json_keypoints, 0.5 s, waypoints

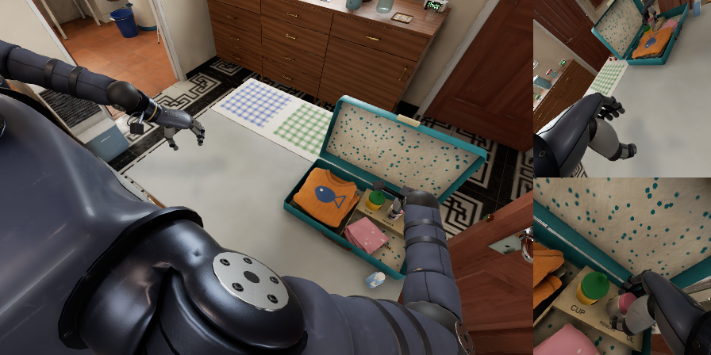R 622 -392 66, 0 0 -100, 100 -4 0, 42, tips 16 19 125, 21 75 125, 4 76 125, -12 73 122, -28 75 110. L 377 256 203, 0 0 -100, -80 59 0, 61, tips 15 -9 125, 21 -85 125, 4 -86 126, -12 -85 122, -27 -88 109. Base. Camera 87 -258 765, 47 33 -82, 57 -82 -1
{"right": {"points": [621.7, -391.5, 186.4, 590.5, -390.7, 66.4, 652.6, -393.2, 66.3], "thumb": [15.5, 18.6, 124.5], "index": [21.1, 75.3, 125.4], "middle": [3.9, 76.0, 125.0], "ring": [-12.5, 72.8, 121.9], "little": [-27.9, 74.8, 109.6]}, "left": {"points": [377.0, 256.0, 322.5, 344.6, 280.6, 202.5, 410.2, 232.2, 202.6], "thumb": [14.9, -8.8, 124.8], "index": [21.3, -85.0, 125.5], "middle": [3.6, -85.6, 125.6], "ring": [-12.5, -85.5, 122.0], "little": [-27.0, -87.8, 108.8]}, "base": [0.0, 0.0, 0.000]}

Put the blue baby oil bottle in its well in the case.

{"right": {"points": [620.5, -389.9, 196.4, 586.0, -388.9, 76.4, 654.8, -391.7, 76.3], "thumb": [15.5, 14.8, 124.5], "index": [21.1, 78.9, 125.3], "middle": [3.9, 78.7, 125.0], "ring": [-12.5, 79.5, 121.9], "little": [-27.9, 81.4, 109.5]}, "left": {"points": [377.0, 255.8, 321.7, 344.5, 280.4, 201.7, 410.3, 231.9, 201.7], "thumb": [14.9, -8.5, 124.7], "index": [21.3, -84.9, 125.5], "middle": [3.7, -84.8, 125.7], "ring": [-12.4, -85.3, 122.0], "little": [-27.0, -86.8, 108.8]}}
